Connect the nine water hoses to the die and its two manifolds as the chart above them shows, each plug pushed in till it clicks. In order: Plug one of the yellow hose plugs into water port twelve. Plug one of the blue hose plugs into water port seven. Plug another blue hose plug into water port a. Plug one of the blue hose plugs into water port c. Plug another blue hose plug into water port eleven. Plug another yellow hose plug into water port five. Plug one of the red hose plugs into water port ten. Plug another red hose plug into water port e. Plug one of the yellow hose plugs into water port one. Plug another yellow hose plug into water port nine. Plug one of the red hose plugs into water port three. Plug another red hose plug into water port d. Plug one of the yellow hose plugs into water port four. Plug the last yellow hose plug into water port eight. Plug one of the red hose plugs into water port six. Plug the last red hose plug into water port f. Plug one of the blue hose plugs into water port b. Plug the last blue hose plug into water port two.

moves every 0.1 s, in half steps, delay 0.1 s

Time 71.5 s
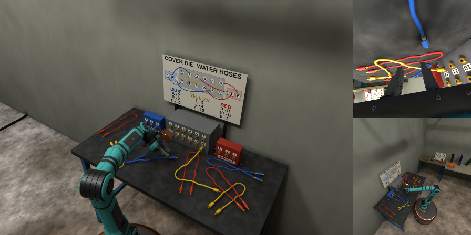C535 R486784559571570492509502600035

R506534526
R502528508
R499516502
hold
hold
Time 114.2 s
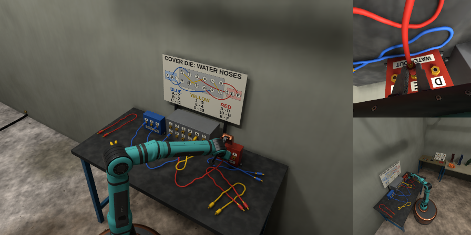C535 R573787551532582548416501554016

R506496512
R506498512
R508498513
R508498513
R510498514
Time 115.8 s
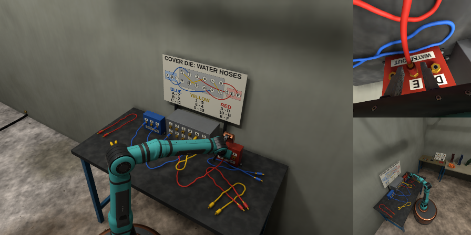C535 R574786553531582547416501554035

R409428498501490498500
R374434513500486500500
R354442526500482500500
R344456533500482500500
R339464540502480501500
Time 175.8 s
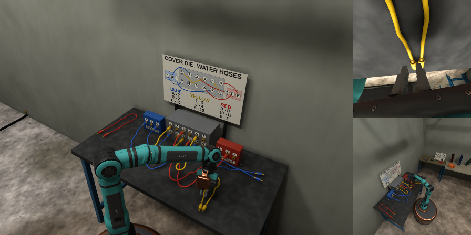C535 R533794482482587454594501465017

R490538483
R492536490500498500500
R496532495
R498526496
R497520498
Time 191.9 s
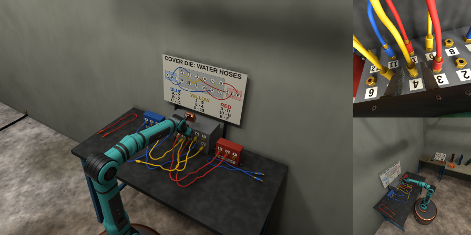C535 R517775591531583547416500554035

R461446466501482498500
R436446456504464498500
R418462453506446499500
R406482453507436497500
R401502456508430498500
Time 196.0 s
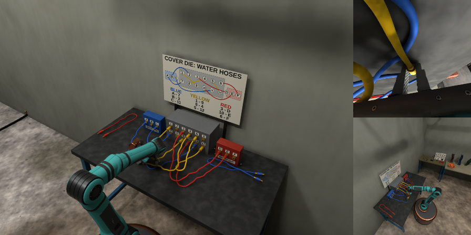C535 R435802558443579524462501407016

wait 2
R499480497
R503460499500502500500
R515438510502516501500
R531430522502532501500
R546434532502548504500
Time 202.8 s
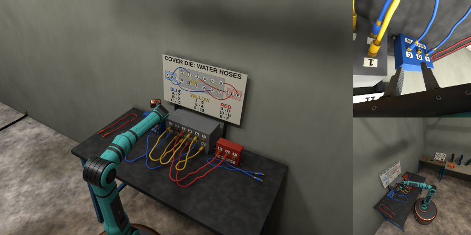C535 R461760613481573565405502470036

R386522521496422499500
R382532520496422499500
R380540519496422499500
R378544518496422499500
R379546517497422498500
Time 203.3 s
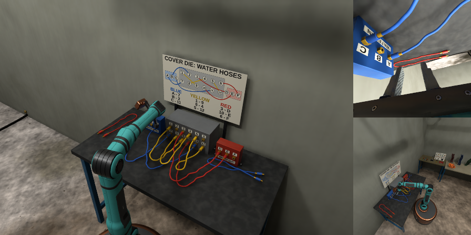C535 R437766618451576543436502424036

R379548517497422498500
R378548515497422498500
R379546517498422496500
R378542518498422496500
R380538519498422496500
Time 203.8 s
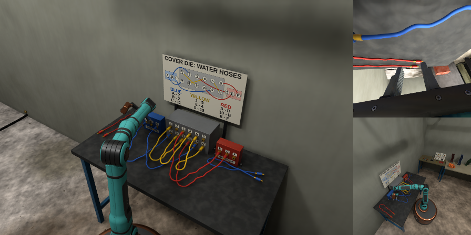C535 R411776622438578510487502401036

R380534522498422496500
R382526520499424494500
R384520520501424496500
R384512520501424496500
R387508519502424497500
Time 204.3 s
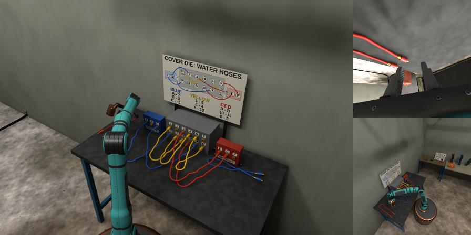C535 R386782626446581476542501409036

R397512519502432497500
R411520516501440498500
R439532511501460498500
R467540506500478500500
R490530500500492500500
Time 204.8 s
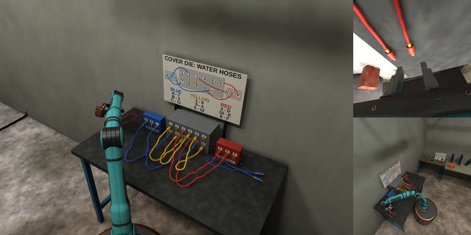C535 R367787630463582457577501436036

hold
R501504498
hold
hold
hold
hold
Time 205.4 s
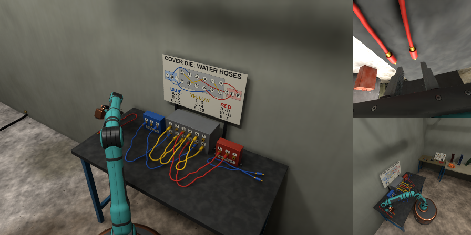C535 R366790630464582456578501438036

hold
R504496498
R505496496
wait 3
R500510490
R498524482
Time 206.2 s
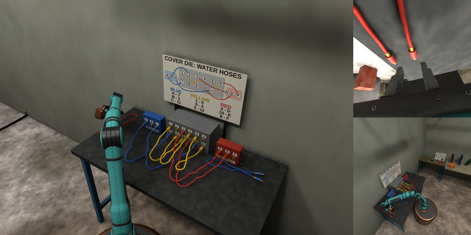C535 R366790630464582456578501438036

R497536476
R499540477
R499540484
R500536490
R501530496
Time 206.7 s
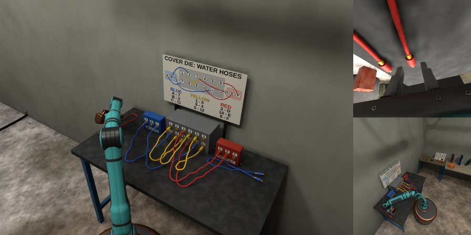C535 R365799626464582456578501438036

R502524497
R501514498
hold
hold
R501498498500500500464
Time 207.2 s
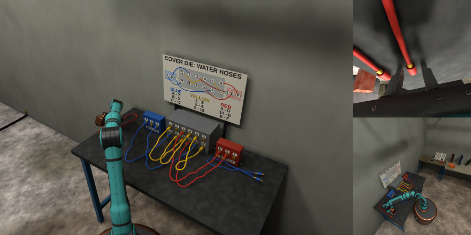C535 R365803626464582456578501438036

hold
hold
R502496497
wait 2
R501474498
R502448497500504500500
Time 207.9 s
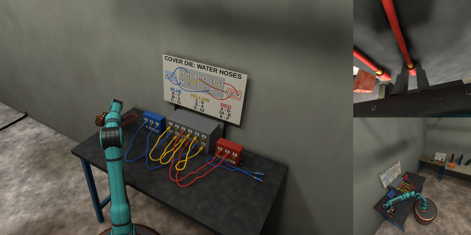C535 R366803626464582456578501438016

R508410491498514503500
R515380481495526507500
R524356473493538510500
R528344466492546512500
R532340461491552513500
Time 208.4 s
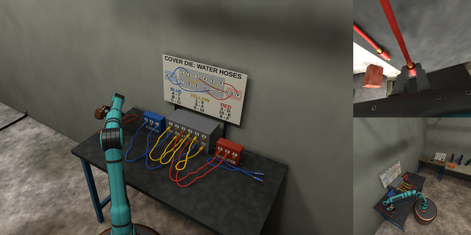C535 R368781623455580460567501426016

R536340459490556515500
R536340459491556516500
R537342460493556517500
R539342461496554517500
R540344460496554517500
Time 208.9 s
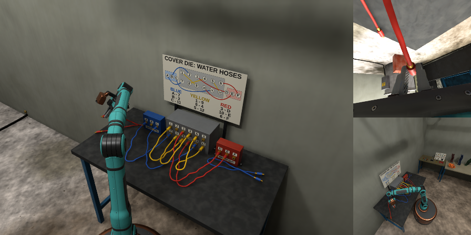C535 R374751616435572476536501407016

R541342458498552518500
R541342458499554519500
R541342458500554517500
R543342459502554518500
R542340461503552517500
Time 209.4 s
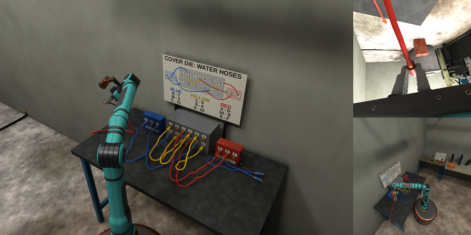C535 R384714608422562506493500400016

R539338461506552516500
R534338461506552516500
R532336461507554515500
R527336465509554516500
R522334471510554514500
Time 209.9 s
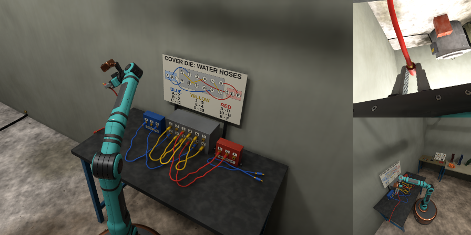C535 R391683601422553535459500409016

R518334474511552512500
R521336473512554511500
R544352460510556510500
R575372445512556508500
R606404427510556507500
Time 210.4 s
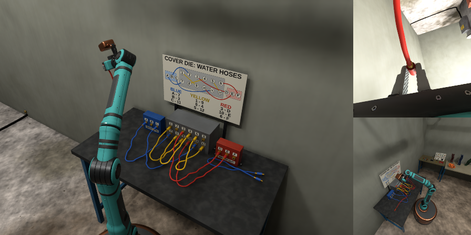C535 R397649595438543566427500432016

R629432419508554503500
R641460415506550502500
R648478415503546499500
R643492419501542498500
R637500424499538497500
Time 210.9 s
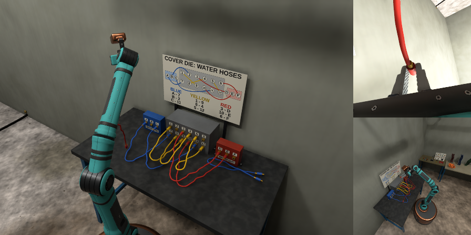C535 R423635579465536586407499463016

R632506428499536497500
R628508430499534497500
R626508429499534497500
R625510431499532497500
R624512430498530499500
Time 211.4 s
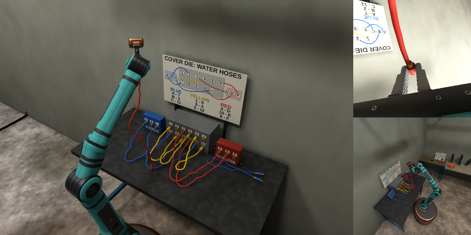C535 R451635564488536593401500488016

R625514431498530499500
R628514430498530499500
R635514428498530499500
R640518424498532499500
R648520419498532499500
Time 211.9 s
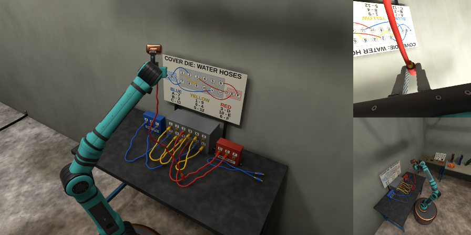C535 R478637549508535593400500509016

R652520417498534499500
R653518416498534499500
R646518418498534499500
R639518421498532499500
R634518425498532499500
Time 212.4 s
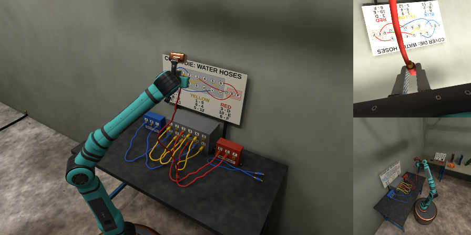C535 R509641532530535589405500532016

R631518425498530499500
R633518426497530501500
R616514434498526499500
R577510456
R535506478498508499500
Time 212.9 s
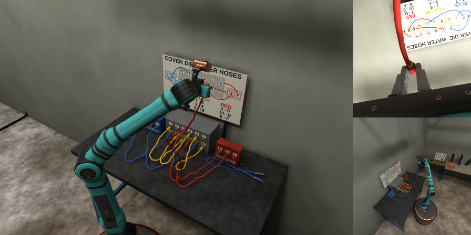C535 R538644515549536579415500553016

hold
hold
hold
hold
hold
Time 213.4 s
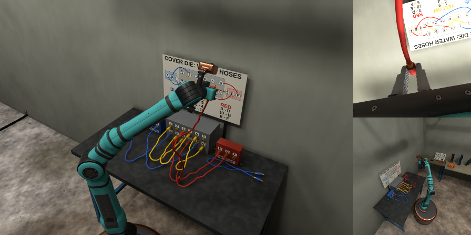C535 R541645514551536578416500554016

hold
R494500498
hold
hold
hold
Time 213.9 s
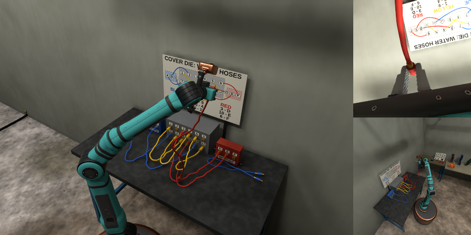C535 R540645514551536578416500554016

hold
R504478491
R511458484
R516444477
R519440476
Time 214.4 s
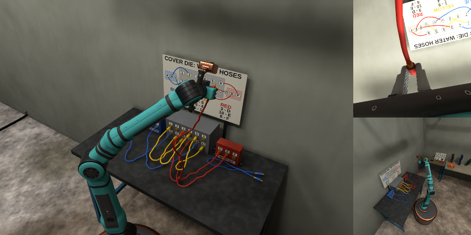C535 R541643513551536578416500554016

R517440475
R516444477
R511460484
hold
hold
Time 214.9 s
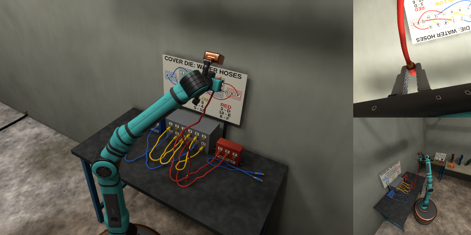C535 R546631509551536578416500554016

hold
hold
hold
hold
hold
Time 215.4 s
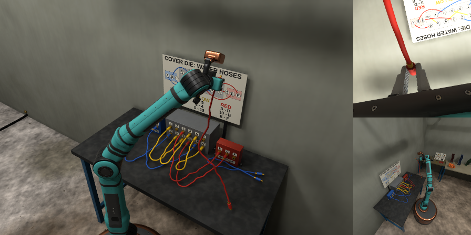C535 R546631509551536578416500554016

hold
hold
hold
hold
hold
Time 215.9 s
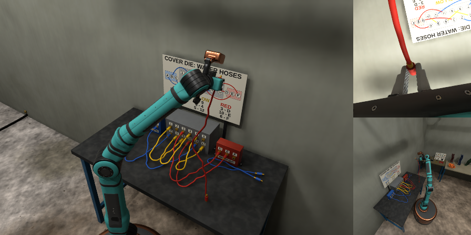C535 R546631509551536578416500554016

hold
hold
hold
hold
hold
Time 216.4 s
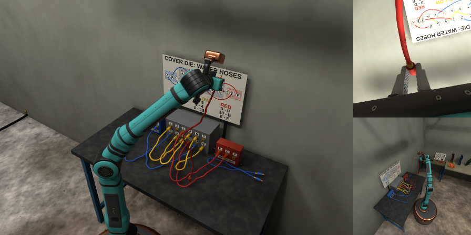C535 R546631509551536578416500554016

hold
hold
hold
hold
hold
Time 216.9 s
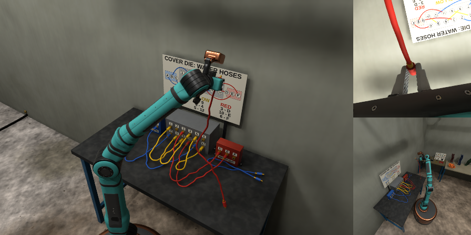C535 R546631509551536578416500554016

hold
hold
hold
hold
hold
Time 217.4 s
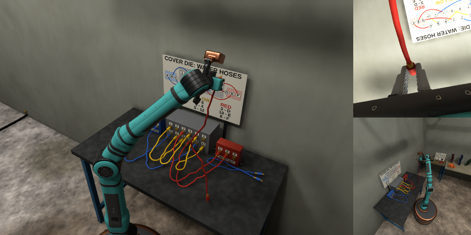C535 R546631509551536578416500554016

hold
hold
hold
hold
hold
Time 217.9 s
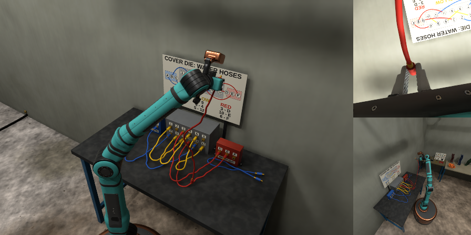C535 R546631509551536578416500554016

hold
hold
hold
hold
hold
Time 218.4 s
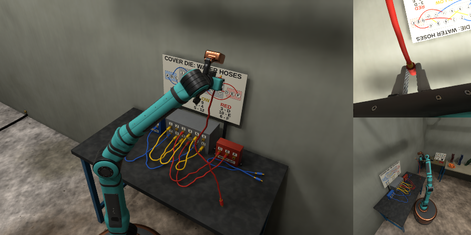C535 R546631509551536578416500554016

hold
hold
hold
hold
hold
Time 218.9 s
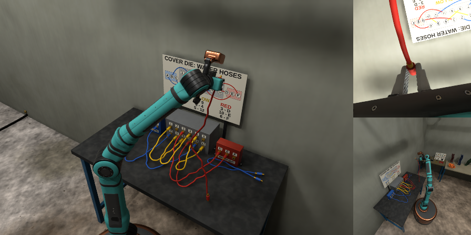C535 R546631509551536578416500554016

hold
hold
hold
hold
hold
